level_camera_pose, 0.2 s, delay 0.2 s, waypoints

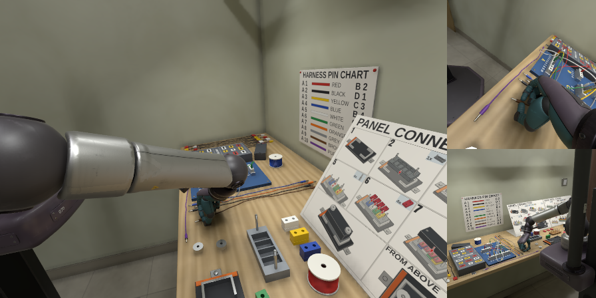R -109 412 505, -21 97 -9, -39 0 92, 0, tips 18 36 104, 19 56 104, 6 43 71, -10 41 63, -21 39 58. Base. Camera 405, -4 35 94, 99 12 0
R473603376479597491461500592000t500500500i500500500m500500500r500500500l500500500 B500500500

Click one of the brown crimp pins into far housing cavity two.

R474595377479597491461500592000t499502500i500498500m500500495r500500496l500500496
